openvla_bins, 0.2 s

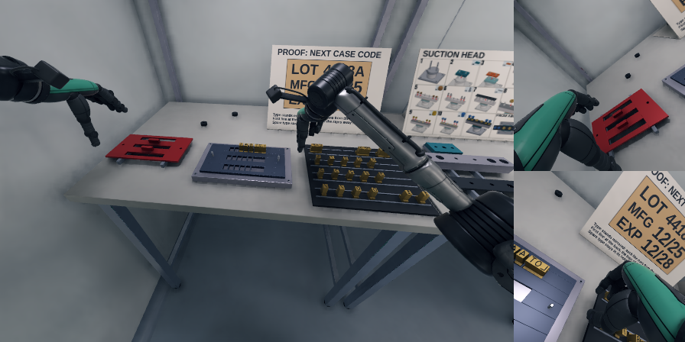R 127 -82 552, -2 74 67, 11 -67 74, 16, tips 15 25 125, 16 68 126, 6 44 74, -10 40 66, -22 39 59. L -358 -115 454, 2 56 83, -11 82 -56, 96, tips 15 12 123, 21 -106 124, 4 -106 125, -13 -107 122, -28 -104 102. Base. Camera 372, 1 -74 -67

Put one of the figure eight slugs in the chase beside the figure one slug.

164 133 124 128 128 128 42 128 128 128 128 128 128 128 128 128 128 128 128 128 128 128 128 128 128 128 128 128 255 128 128 128 128 128 128 128 128 128 128 128 128 128 128 128 128 128 128
